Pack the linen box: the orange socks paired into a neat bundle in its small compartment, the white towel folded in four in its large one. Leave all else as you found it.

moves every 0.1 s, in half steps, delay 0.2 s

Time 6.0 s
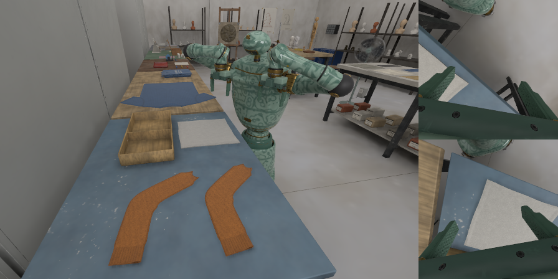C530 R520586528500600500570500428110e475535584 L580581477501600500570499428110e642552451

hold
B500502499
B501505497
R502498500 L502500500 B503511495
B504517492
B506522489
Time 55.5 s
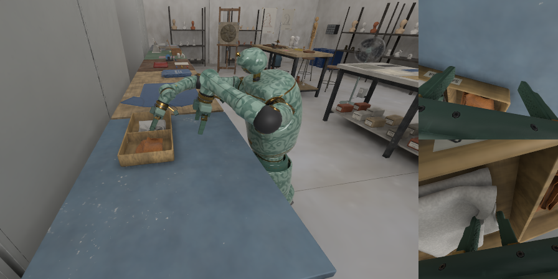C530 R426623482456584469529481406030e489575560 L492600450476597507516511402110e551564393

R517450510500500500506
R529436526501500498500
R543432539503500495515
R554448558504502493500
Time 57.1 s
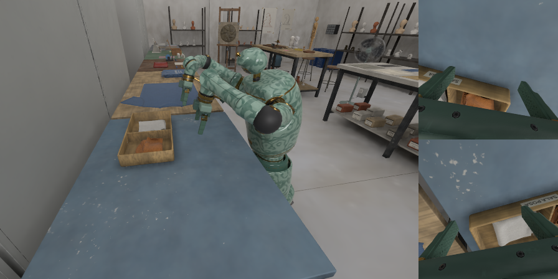C530 R466600526476595483522488403110e499553603 L492600450477597507516511402110e551564393

hold
hold
hold
hold
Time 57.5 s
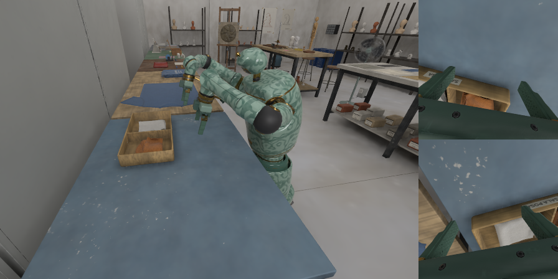C530 R467600526477596484522489403110e499553604 L493600450477597507516511402110e551564393

hold
hold
hold
hold
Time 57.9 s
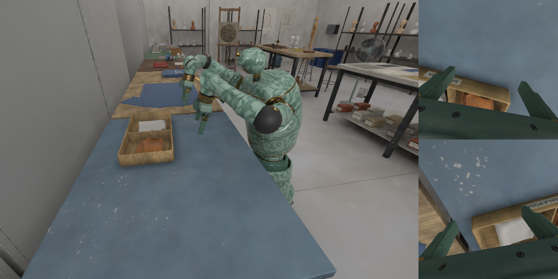C530 R467600526477596484522489403110e499553604 L493600450477597507516511402110e551564393

hold
hold
hold
hold
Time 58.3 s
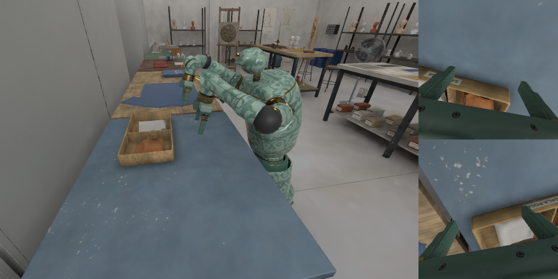C530 R467600526477596484522489403110e499553604 L493600450477597507516511402110e551564393

done
